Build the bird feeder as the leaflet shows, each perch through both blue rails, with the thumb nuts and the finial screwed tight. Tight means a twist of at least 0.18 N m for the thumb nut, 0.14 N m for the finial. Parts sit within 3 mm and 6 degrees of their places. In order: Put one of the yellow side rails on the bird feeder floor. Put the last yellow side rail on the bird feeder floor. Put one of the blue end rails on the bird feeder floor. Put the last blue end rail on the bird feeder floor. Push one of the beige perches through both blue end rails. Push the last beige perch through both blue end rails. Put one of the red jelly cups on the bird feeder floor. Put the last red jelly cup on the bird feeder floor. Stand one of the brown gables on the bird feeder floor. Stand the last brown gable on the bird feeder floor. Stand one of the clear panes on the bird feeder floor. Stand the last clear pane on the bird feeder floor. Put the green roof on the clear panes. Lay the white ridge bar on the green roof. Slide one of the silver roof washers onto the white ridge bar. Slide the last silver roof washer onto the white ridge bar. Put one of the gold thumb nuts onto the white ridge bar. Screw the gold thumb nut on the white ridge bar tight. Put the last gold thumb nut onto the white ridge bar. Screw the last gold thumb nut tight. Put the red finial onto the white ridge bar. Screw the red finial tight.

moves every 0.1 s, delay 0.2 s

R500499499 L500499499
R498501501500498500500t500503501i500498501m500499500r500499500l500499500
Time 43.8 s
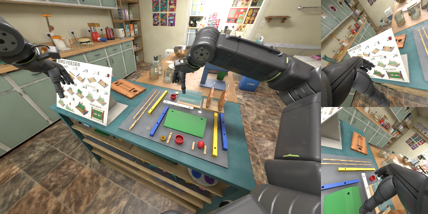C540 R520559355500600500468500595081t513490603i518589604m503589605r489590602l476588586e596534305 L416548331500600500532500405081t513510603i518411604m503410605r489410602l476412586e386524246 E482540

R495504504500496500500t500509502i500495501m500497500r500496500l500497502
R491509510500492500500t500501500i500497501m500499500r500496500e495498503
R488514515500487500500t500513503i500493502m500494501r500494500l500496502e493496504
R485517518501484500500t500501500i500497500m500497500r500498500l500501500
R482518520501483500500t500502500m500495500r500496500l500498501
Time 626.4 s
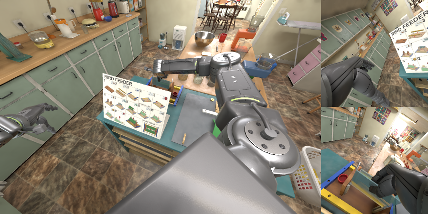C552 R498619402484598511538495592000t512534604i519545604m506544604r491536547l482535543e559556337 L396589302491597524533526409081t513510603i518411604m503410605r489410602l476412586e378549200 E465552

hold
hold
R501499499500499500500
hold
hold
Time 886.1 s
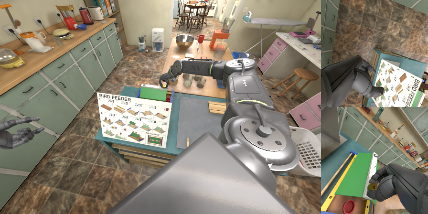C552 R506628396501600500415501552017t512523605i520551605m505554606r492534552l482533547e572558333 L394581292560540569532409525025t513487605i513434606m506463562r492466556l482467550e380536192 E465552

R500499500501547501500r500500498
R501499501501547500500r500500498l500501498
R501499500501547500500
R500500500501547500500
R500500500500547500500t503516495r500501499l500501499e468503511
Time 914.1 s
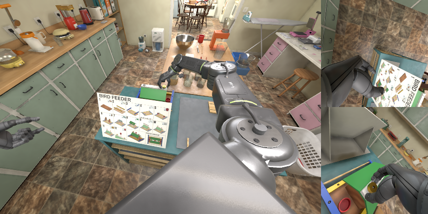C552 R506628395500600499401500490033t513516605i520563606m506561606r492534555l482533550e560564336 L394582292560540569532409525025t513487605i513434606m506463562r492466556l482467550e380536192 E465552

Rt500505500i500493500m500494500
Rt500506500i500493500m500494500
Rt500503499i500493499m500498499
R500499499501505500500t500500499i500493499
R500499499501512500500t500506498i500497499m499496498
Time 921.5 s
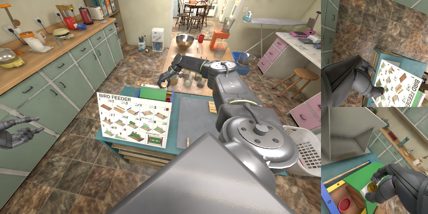C552 R506628395500600500401500490031t513517605i520560606m505561605r492534556l482533550e560563336 L394581292560540569532409525025t513487605i513434606m506463562r492466556l482467550e380535192 E465552

Rt500505500i500494500m500495500
Rt500503500i500494500m500497500
Rt500503499i500498499m500499499
Rt500510497i499496498m500497498r500500499l500500499
Rt501516495i499494497m500494497r500500497l500500498
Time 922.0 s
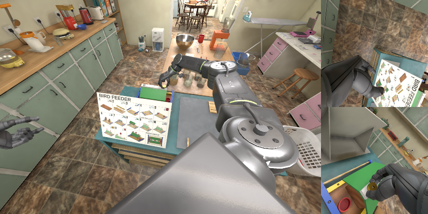C552 R506628395500600500401500490020t513521605i520552606m505555606r492534556l482533550e560563337 L394581292560540569532409525025t513487605i513434606m506463562r492466556l482467550e380535192 E465552

R500499499500504500500t501517495i499492497m499493497
R500499499500510500500t501515496l501500498
R500499499500520500500m499492498r500500498l501500498
R501499499500529500500r500500498
R501499499501536500500i498493498r500500498l500500498
R501499499501539500500
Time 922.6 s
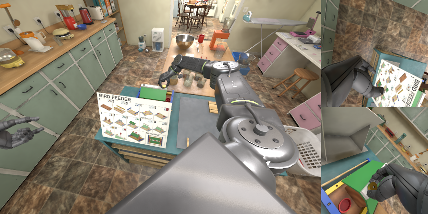C552 R506628396500600500400500501017t513524604i521552605m505555605r492534553l483533548e563562336 L394581292560540569532409525025t513487605i513434606m506463562r492466556l482467550e380535192 E465552

R500499500501540500500m500493497r500500498l500500498e515481496
R499499500500540501500
R499500500500540501500
R500500499500540501500r500501498l500501498
R500500499500540501500
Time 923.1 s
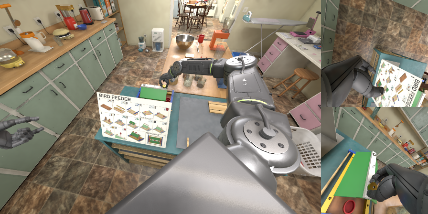C552 R506628396501600500417501555017t512523604i520552605m505554605r492534550l482533545e572555333 L394581292560540569532409525025t513487605i513434606m506463562r492466556l482467550e380535192 E465552

R500500500501540501500
R501499500501541500500
R501499500501541500500t503515496m500492497r499501499l500501500
R501500500501541500500e479502508
R501501500500541500500
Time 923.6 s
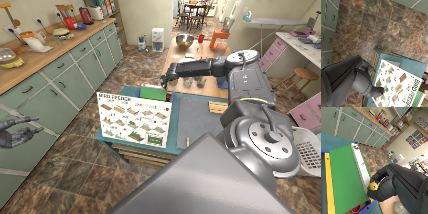C552 R506628396500600500463500593017t512524604i520551605m505555605r492534548l482534543e571553334 L394581292560540569532409525025t513487605i513434606m506463562r492466556l482467550e380535192 E465552

R501501500500541499500
R502501500500541499500
R502500499500540499500
R502501499500540499500e463501508
R501501498499537500500t504515495r500501500e463495507
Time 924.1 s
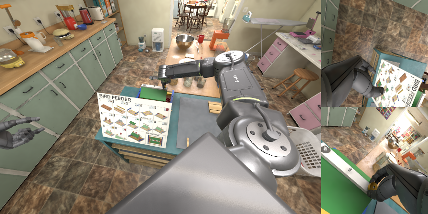C552 R506628397500600500524500597017t512524604i520551605m505555605r491535547l482535543e561555337 L394582292560540569532409525025t513487605i513434606m506463562r492466556l482467550e380535192 E465552

R501500499499531500500e464492506
R501500498500521499500
R501500498500511499500
hold
hold
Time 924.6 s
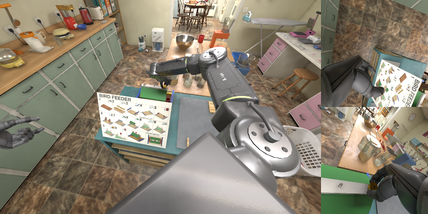C552 R506628397500600500568500573017t513524604i520552605m505555605r491536547l482535543e548553340 L394582292560540569532409525025t513487605i513434606m506463562r492466556l482467550e380535192 E465552

hold
R501500499
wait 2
Rt501507499i499496499m500496499
Rt499500500i500499500m500499500
Rt500499500i500501500m500501500
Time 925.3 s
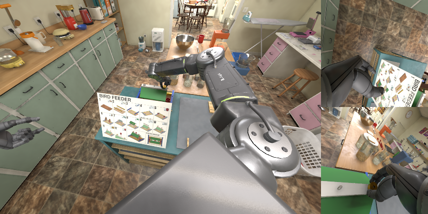C552 R506629397500600500571500571017t513523604i520552605m506555605r491536547l482535543e547553340 L394582292560540569532409525025t513487605i513434606m506463562r492466556l482467550e380535192 E465552

Rt500499500i500502500m500502500
Rt500499500i500503500m500502500
Rt500498500i500503500m500503500
Rt500491500i500510500m500508500r500500501l500499501
Rt500488500i500511500m500509500r500497503l501498503
Rt499491500r500498505l500498504
Rt499497500r500499503l500499503
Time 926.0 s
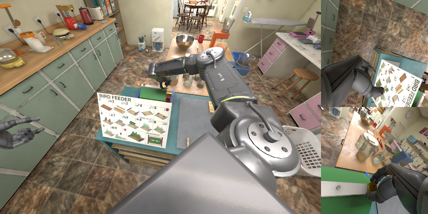C552 R506629396500600500571500571031t513517605i520560606m506561605r491536548l482534544e547553340 L394582292560540569532409525025t513487605i513434606m506463562r492466556l482467550e380535192 E465552

Rr500500502
Rr500500502l500500501
R501499499500495500500t500501500l500500501
R501500499500486500500r500500502l500500501
R501500498500472500500r500500502l501500501
R501499498500458500500l501500501e531491496
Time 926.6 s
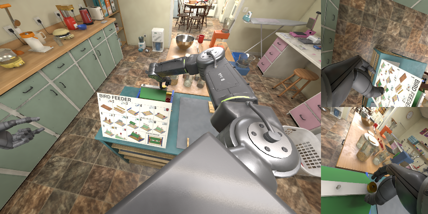C552 R506629396500600500568500573042t512512605i520566605m506566605r491534553l482533548e547553340 L394582292560540569532409525025t513487605i513434606m506463562r492466556l482467550e380535192 E465552

R501498498500449501500l500500501
R501498498500444501500r500500501l500500501
R501499498500443501500l500500501
R500499498500442501500
R500498498500445501500
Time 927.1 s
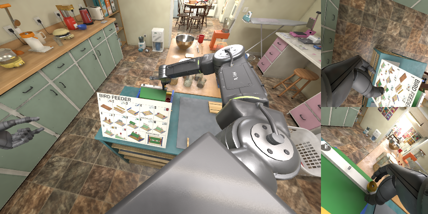C552 R506629396501600500507500600042t512512605i520566605m506566605r491534555l482533549e561550337 L394581292560540569532409525025t513487605i513434606m506463562r492466556l482467550e380535192 E465552

R500498498500450501500
R501498499500455501500
R501497500501457501500e505515497
R500497500501457501500
R500497499500455502500
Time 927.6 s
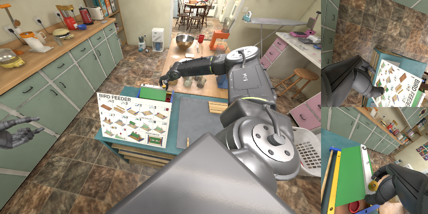C552 R506629395502600499434502575042t512512605i520566605m506566605r491534556l482533550e571550334 L394581292560540569532409525025t513487605i513434606m506463562r492466556l482467550e380535192 E465552

R501498499500451502500
R500498498500449502500
R500499498500455502500
R499499498500466502500
R500499498500480501500
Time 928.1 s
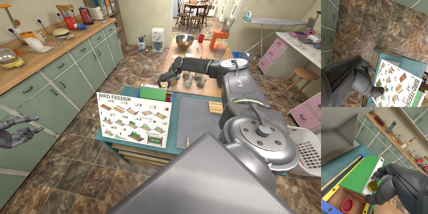C552 R506628396501600500401501513042t512512605i520566605m506566605r491534556l482533550e567560335 L394581292560540569532409525025t513487605i513434606m506463562r492466556l482467550e380535192 E465552

hold
hold
R501499498
Rt500501500i500499500m500499500
Rt500505500i500495500m500495500
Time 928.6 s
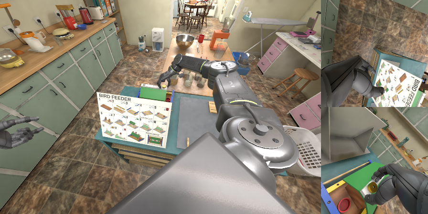C552 R506628395499600500401499490042t512512605i520566605m506566605r491534556l482533550e560563336 L394581292560540569532409525025t513487605i513434606m506463562r492466556l482467550e380535192 E465552

hold
Rt500505500i500494500m500495500
Rt500505500i500494500m500495500
Rt500505500i500494500m500495500
Rt500505500i500494500m500495500
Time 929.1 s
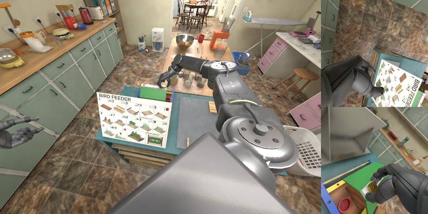C552 R506628395500600500401500490031t513517605i520560606m506561605r491534556l482533550e560563336 L394581292560540569532409525025t513487605i513434606m506463562r492466556l482467550e380535192 E465552

Rt500505500i500494500m500495500
Rt500505500i500494500m500495500
Rt500500499i500494500m500499500
Rt500506499i499497499m500497499
Rt501514496i498495497m499494497r500500498l500500499
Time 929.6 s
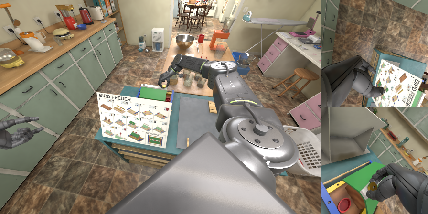C552 R506628395500600500401500490019t513522605i521552606m506555606r491534556l482533550e560563336 L394581292560540569532409525025t513487605i513434606m506463562r492466556l482467550e380535192 E465552

Rt501518495i498494497m499492497l501500498
R501499499500505500500t501514496m500493497r500500497
R501499499500512500500t501514496i499493498l501500498
R501499499500522499500m500492497r500500498l500500498
R500499499500531500500r500500498l500500498
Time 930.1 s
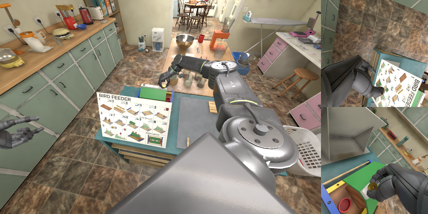C552 R506628395500600500400500493017t513524604i520552605m505555605r492534553l483533548e560563336 L394581292560540569532409525025t513487605i513434606m506463562r492466556l482467550e380535192 E465552

R500499500501537500500t502515496i499493498m499491497r500500498l500500498
R500499500501539500500t503517495i499492498m499490497r500500498
R500499500501540500500t504519494i499491497m499489496r500500498l500500498e512480497
R500499500500540501500r500500498l500501498 Le499500502
R500500500500540501500r500501498
